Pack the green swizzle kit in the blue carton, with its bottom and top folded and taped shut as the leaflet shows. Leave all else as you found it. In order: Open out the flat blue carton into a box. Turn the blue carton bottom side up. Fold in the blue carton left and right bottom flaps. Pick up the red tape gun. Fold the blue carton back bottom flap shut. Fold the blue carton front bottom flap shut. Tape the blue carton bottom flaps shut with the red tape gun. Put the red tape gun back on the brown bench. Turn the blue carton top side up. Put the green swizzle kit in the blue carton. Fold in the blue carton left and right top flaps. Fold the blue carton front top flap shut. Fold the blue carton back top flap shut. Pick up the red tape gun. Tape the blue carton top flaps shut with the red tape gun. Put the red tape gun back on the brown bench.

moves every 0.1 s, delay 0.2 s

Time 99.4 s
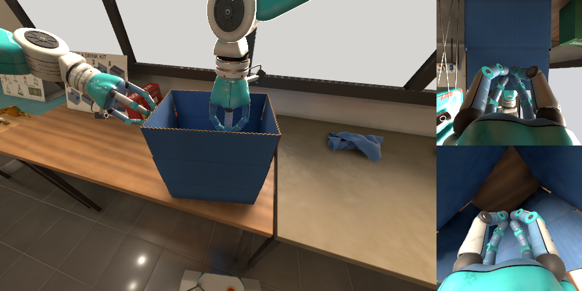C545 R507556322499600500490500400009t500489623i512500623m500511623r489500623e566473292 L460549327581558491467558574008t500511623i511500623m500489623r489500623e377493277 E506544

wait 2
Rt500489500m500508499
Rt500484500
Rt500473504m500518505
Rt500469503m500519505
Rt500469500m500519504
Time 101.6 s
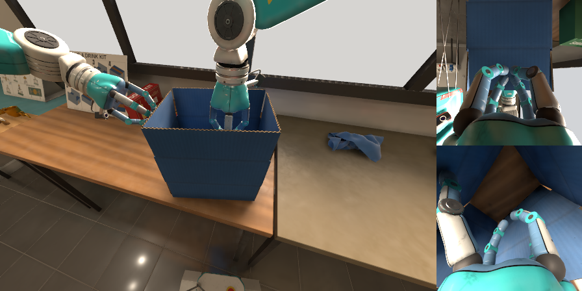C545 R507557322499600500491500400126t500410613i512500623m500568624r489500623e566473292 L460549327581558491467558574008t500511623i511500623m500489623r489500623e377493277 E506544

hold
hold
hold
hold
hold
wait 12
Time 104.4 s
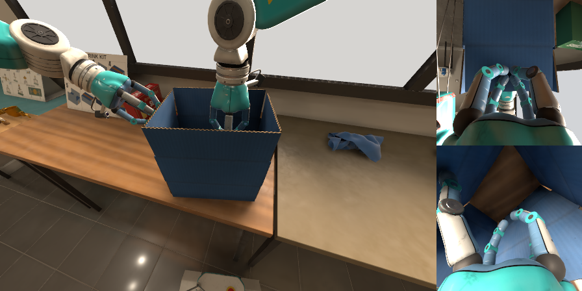C545 R508557322499600500490500400126t500410613i512500623m500569624r489500623e567473292 L463549327578562496459555573007t500511623i511500623m500490623r489500623e376489278 E506544

hold
Lm500498501r499500501
Lm500497501
hold
L504499499500501502500
L507500499500501504500m500497501
L508501498500500505500m500496501r498500501
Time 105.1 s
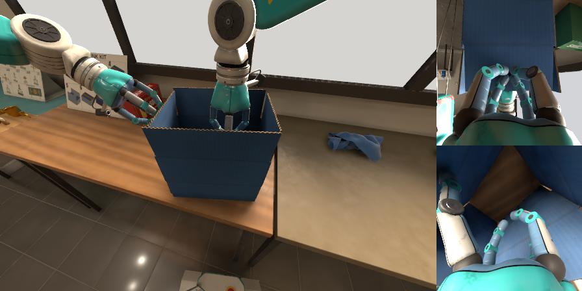C545 R508557322499600500491500400126t500410613i512500623m500569624r489500623e567473292 L464549327576565497457554573007t500511623i511500623m500491623r490500623e377488279 E506544

L508501498501500505500
L509501498500500506500m500496502
L509502498500500506500r497500502
L509503499500500505500
L508503498500500505500r496500502
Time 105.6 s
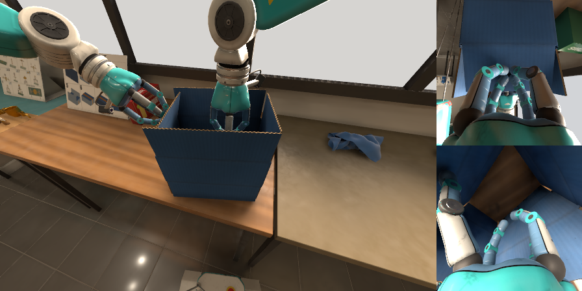C545 R508557322499600500491500400126t500410613i512500623m500569624r489500623e567473292 L468549327570571497453549573007t500511623i511500623m500490622r491500622e380484283 E506544

L507503498500500506500
L507503498500500505500m500496502
L505502498500500503500
Lm500496503r496500502
Lr495500502
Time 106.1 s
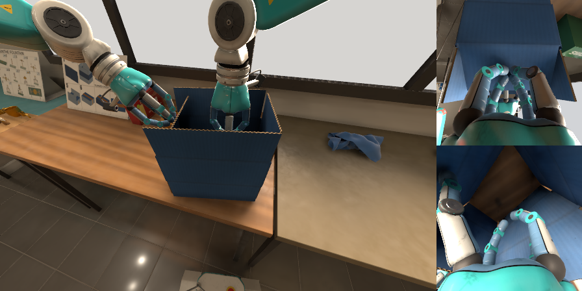C545 R508557322499600500491500400126t500410613i512500623m500569624r489500623e567473292 L471551327563578497448544573008t500511623i511500623m500489623r490500623e384481288 E506544

hold
hold
L506503498500500503500
L510505498500500505500
L511505498500501505500r497500501
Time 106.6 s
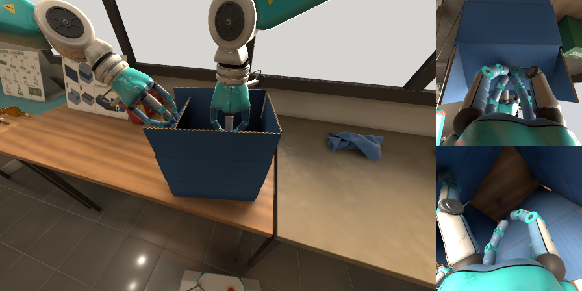C545 R508557322499600500491500400126t500410613i512500623m500569624r489500623e567473292 L471551327562578498448544573008t500511623i511500623m500490623r489500624e384481288 E506544

L509504498500500505500
L508504498501500505500
L509504498501500505500
L508505499500500506500r499500500
L507506499500500506500
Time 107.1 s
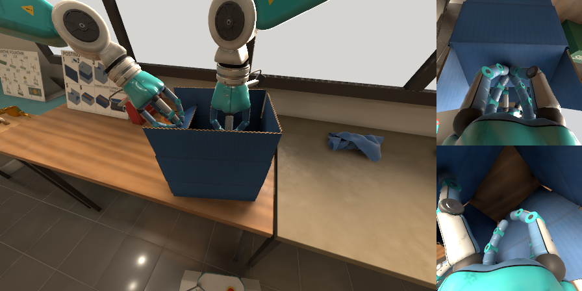C545 R508557322499600500491500400126t500409613i512500623m500569624r489500623e567473292 L475554326555584498444538574007t500511623i511500623m500490623r488500624e390479292 E506544

L507507498500500505500m500496501r502500499
L506508498500500505500i500500501
L506508498500500505500m500501499
L505508498500500505500t500501501m500503498
Lr501500500
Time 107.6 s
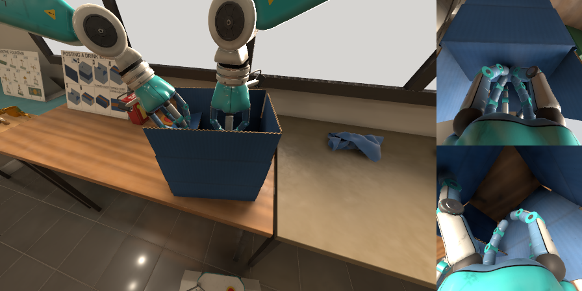C545 R508557322499600500491500400126t500409613i512500623m500569624r489500623e567473292 L478557326546589498441532574010t500510622i510500623m500486625r488500623e396478296 E506544

Lt500502502
Li502500501
Lm500501500
hold
Rt500517508i499500500m500496499r501500500 Lt500503501i502500501
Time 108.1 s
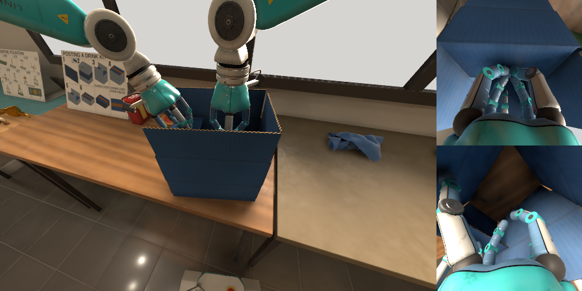C545 R508557322499600500491500400126t500409613i512500623m500569624r489500623e567473292 L479559326542591499439530574007t500509623i510500623m500489623r489500623e399478297 E506544

Rt500531511m500491499
Rt500531510m500490499 Lt500504502
Rt500527503m500490499 L500501499
Rt500520500m500490499 Li503500501
Rt500517500m500489500
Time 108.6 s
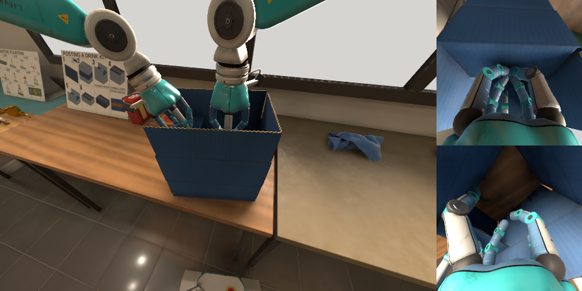C545 R507557322499600500491500400107t500439623i511500623m500560624r489500623e566473292 L479559326542591499439530574007t500509623i510500623m500489623r489500623e399478297 E506544

R501494499t500513500m500488500 Lt500505502
R502484499t500512500m500487500
R502475500t500512500m500488500
R502472500t500512500m500488500
R503472500500500499500t500512500m500488500
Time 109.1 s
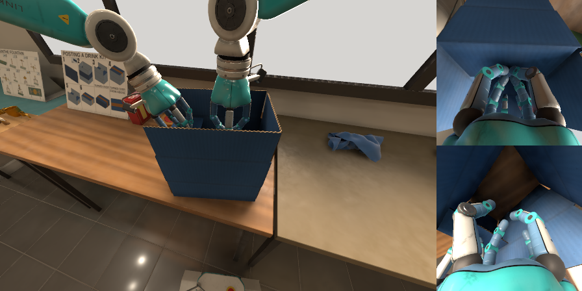C545 R508555322499600500491500400070t500462623i511500623m500545623r489500623e567472292 L479559326542591498439530574007t500510623i511500623m500489623r489500623e399479297 E506544

R505472500t500512500m500488500
R506473500t500513500m500488500
R508474501t500513500m500488500 Lt500505501i502500500
R510476502500501500500t500506500m500488500
R513479502499502501500t500505500m500487500 Lt500505502
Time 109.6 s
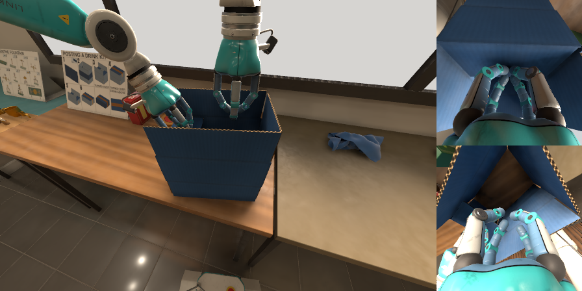C545 R510539322500600500490500400030t500483624i511500623m500526623r489500623e571462292 L479559326543590498439530574007t500510623i511500623m500489623r489500623e399479297 E506544

R515483502499503503500t500505498i493500497m500494497r506500497
R517487501498504506500t500516491i479500487m500481488r521500486 Li501500501
R519492500497506508500t500501500i499500500m500497500r500500499
R520497499497507509500t500497501i505500502m500499503r495500502 Li500500501
R521499499497508510500m500501504r495500503
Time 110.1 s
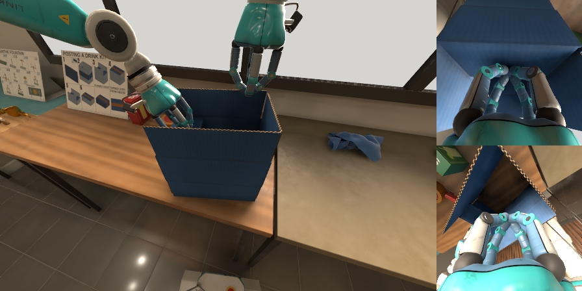C545 R517531323495600499486498401005t500492622i505500621m500511620r494500621e581457291 L479559326543590498439530574008t500511623i512500623m500489623r489500623e399479297 E506544

R521499499496508511500i503500501
R521499499496508512500
R521499498496508512500
R521500499496508511500
R520500499497508511500
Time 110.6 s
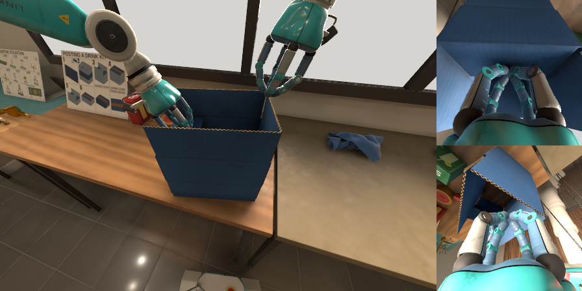C545 R529531323473596494472486405008t500489623i510500623m500511623r489500623e598461287 L479559326543590498439530574008t500511623i511500623m500489623r489500623e399479297 E506544

R518501499497508511500
R515503498496508511500 Li500500499
R511506498496508512500 Li500500499
R508508499497508512500
R507509499496508511500
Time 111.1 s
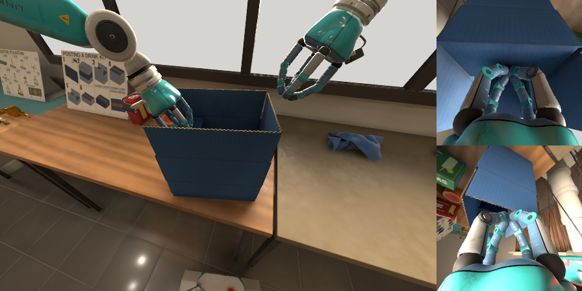C545 R538532323453588493463473411008t500489623i510500623m500511623r489500623e613467279 L479559326543590498439530574008t500511623i511500623m500489623r489500623e399479297 E506544

R505510500496508511500 Li500500501
R504511500497508511500
R504511499497508511500
R504511498496508511500
R504511498496509511500
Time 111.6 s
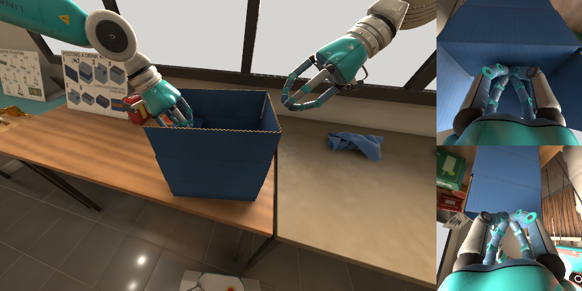C545 R540537323437577496457460419008t500489623i510500623m500511623r489500623e620477273 L479559326543590498439530574008t500511623i511500623m500489623r489500623e399479297 E506544

R502511499497508511500
R499510499497507510500 Lt500504503
R495508500497506509500
R491506500498505506500
R490503500499503504500
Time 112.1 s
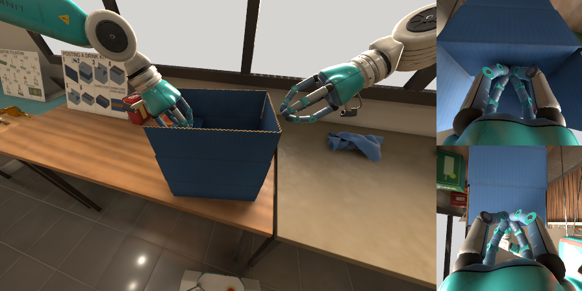C545 R541544323421562502455445429008t500489623i510500623m500511623r489500623e624488267 L479559326542591498439530574008t500511624i511500624m500489623r489500623e399479297 E506544

R494500499 Lt500504501
hold
hold
hold
R496498499
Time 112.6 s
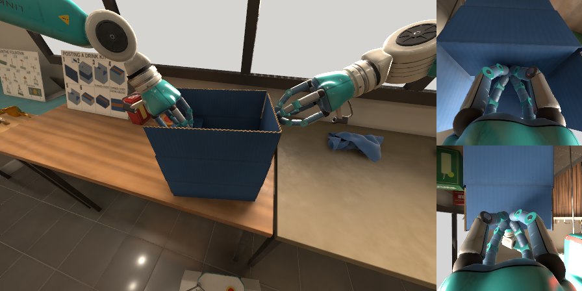C545 R538546323418558504456442432008t500489623i510500623m500511623r489500623e623492266 L479559326542591498439530574008t500511623i511500624m500489623r489500623e399479297 E506544

R493498499
R492498500500500498500
R492498500500500496500 Lt500503501
R490498500500500495500
R489499500500500495500r499500500
R489499500500500495500
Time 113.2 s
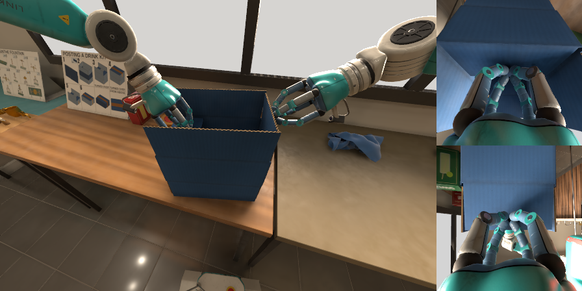C545 R535546323420560504454443432008t500489623i510500623m500510623r490500623e621490268 L479559326542591498439530574008t500511623i511500624m500489623r489500623e399479297 E506544

R489499500500500494500m500501500
R489500499499500494500r498500501
R488501499499500494500m500502501r497500501
R489502499500500493500
R490503500500500493500m500502501 Lt500502501
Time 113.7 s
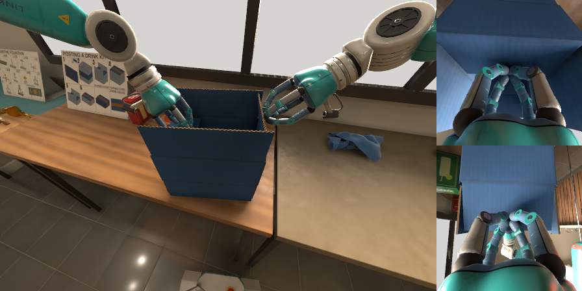C545 R530546323427568504448448432007t500489623i510500623m500509622r491500622e618485273 L479559326542591498439530574009t500512623i511500624m500489623r489500623e399479297 E506544

R489504499500500493500m500502501e486488512
R490505499499500494500m500502501r497500502
R493502500500500496500m500502501r496500502 Lt500501501
R498500500500500498500
Rm500499500
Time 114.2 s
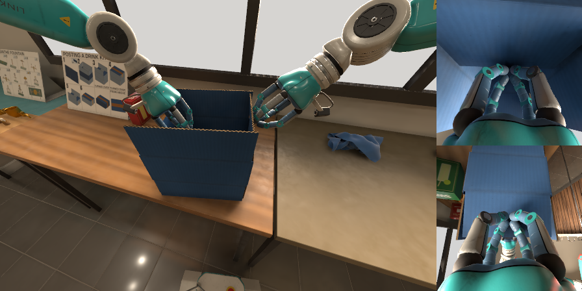C545 R525549323435576503443454432008t500489623i510500623m500511623r490500622e611480279 L479560326542591498439530574009t500512624i511500624m500489623r489500623e399479297 E506544

Lt500500501
Rr501500500 L499498499t500499500
L493495499
Rr502500500 L486492500t500500499
L483491500500500499500t500500499
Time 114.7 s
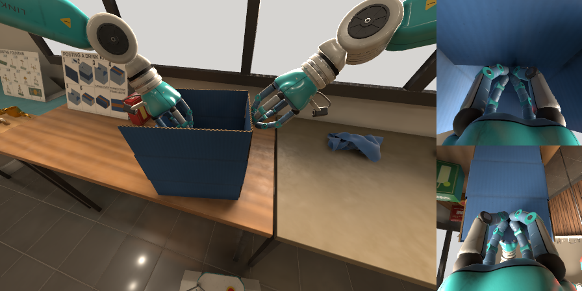C545 R525550323436577503442455432008t500489623i510500623m500511623r488500624e610479280 L479560326542591498439530574009t500512624i511500623m500489623r489500623e399479297 E506544

L483492501500500498500
L483494501500500497500i501500500
L483495500500501496500
L482497500500501495500
L481497501500500495500t500502501
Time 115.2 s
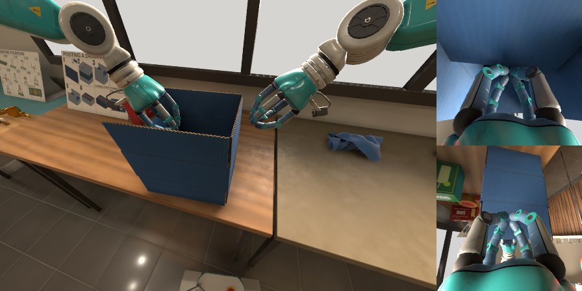C545 R525550323436577503442455432008t500489623i510500623m500510623r490500624e610479280 L470557327545589498440532574007t500510623i510500623m500489623r489500623e392477294 E506544

L481497501500500495500
L482497500500500494500
L481499500499500494500
L481499501499500495500t500503501
L482499502500500494500
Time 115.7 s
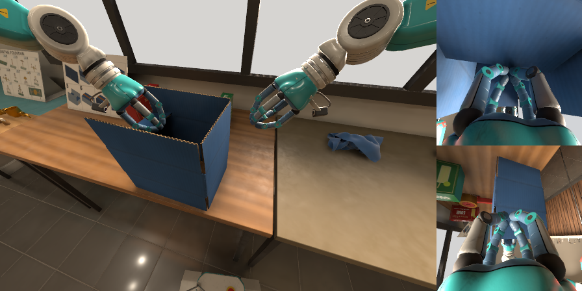C545 R525550323436577503442455432008t500489623i510500623m500510623r490500624e610480280 L461556327554584498444538574007t500510623i511500623m500489623r489500623e383479287 E506544

L483499502500500493500
L484502501499500492500t500503502
L484505501499501491500
L485507501500501490500i499500500
L486509501500500489500
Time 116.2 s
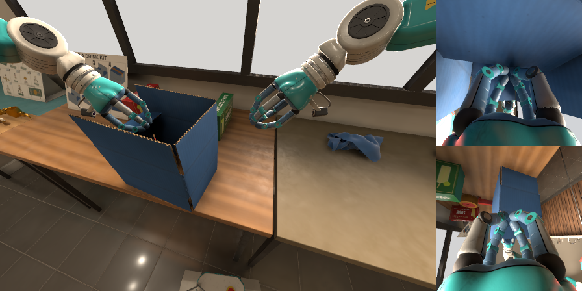C545 R525550323436577503442455432008t500489623i510500623m500510623r490500624e610480280 L452556328564577496450546573008t500511623i511500623m500489623r489500623e376483280 E506544

L489512500499500491500
L493514499499500493500
L498514500500500495500i501500500
L501514499500500497500
L505512499
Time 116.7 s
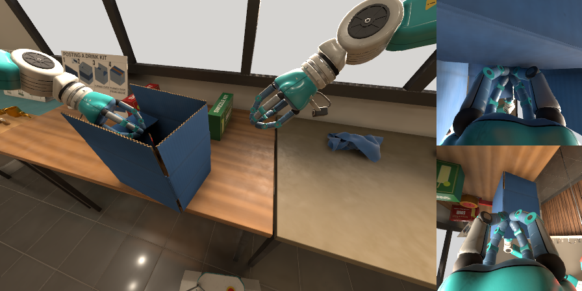C545 R525550323436577503442455432008t500489623i510500623m500510623r490500624e610480280 L446562329576565495458554573008t500511624i509500623m500489623r489500623e375493275 E506544

L508511498t500501500
L507506498
L503502499
Lt500501500
hold
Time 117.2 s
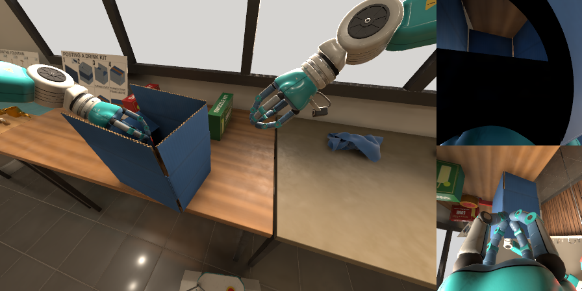C545 R525550323436577503442455432008t500489623i510500623m500510623r490500624e610480280 L449567329577564496459554574009t500512624i511500623m500489623r489500623e377498275 E506544

R499497499500500499500t500496501i505500501m500505500r495500500
R496490499499503495500t500487501i513500501m500513500r487500500 Lt500501500
R492481500497506491500t500480500i521500500m500521500r479500500
R489477501497507489500t500481500i520500500m500520500r480500500 Lt500500499
R488479499497507488500
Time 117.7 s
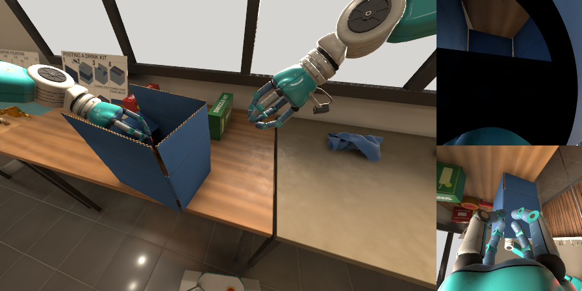C545 R524547323440580504438457435022t500481624i517500623m500517623r483500624e609477281 L449568329577564496459554574008t500511623i511500623m500489623r489500623e377498275 E506544

R487481498497507488500 Lt500501500
R484484495496507489500
R481486492497507489500
R478488489497507489500 Lt500501501
R477490489497506490500e463477506
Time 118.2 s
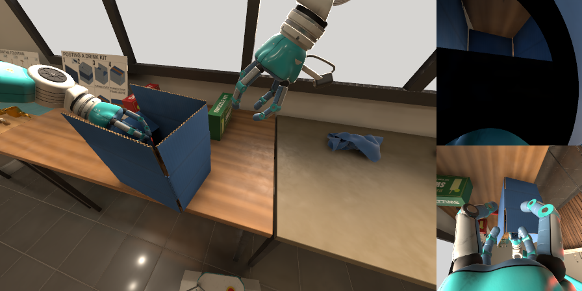C545 R517538322459591505422468446055t500466624i534500623m500534623r466500624e597459287 L449568329577564496459554574007t500510622i511500623m500489623r489500623e377498275 E506544

R477492488497506490500 Lt500501501
R477492488498506490500
R477492487498506490500
R476493487497506490500
R475494488497507490500
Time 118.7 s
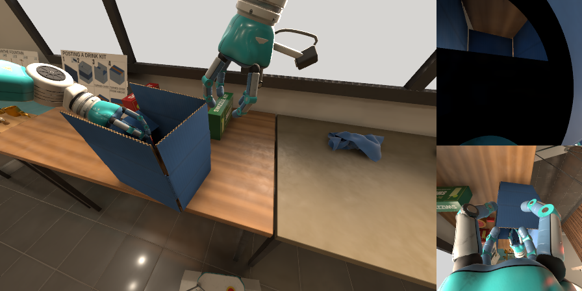C545 R505534316477597505412482457055t500465624i534500623m500534623r466500624e578447290 L449567329577564496459554574008t500511623i511500623m500489623r489500623e377497275 E506544

R476494489497506490500
R477495489497505491500
R479498492498505493500
R480502495499504494500
R483508500499502496500
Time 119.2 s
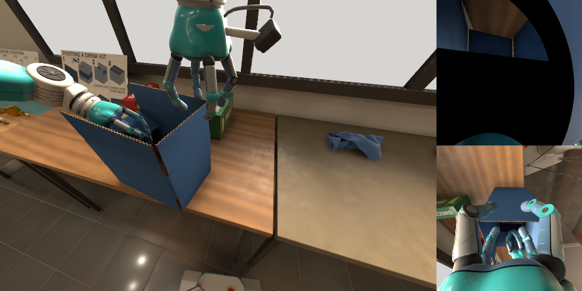C545 R494532311494600501406495467055t500465624i534500623m500534623r466500624e558445289 L449567329577564496459554574008t500511623i511500623m500489623r489500623e377497275 E506544

R485513502
R489518503
R493521503e493523502
R497524501e498527503
R499523500
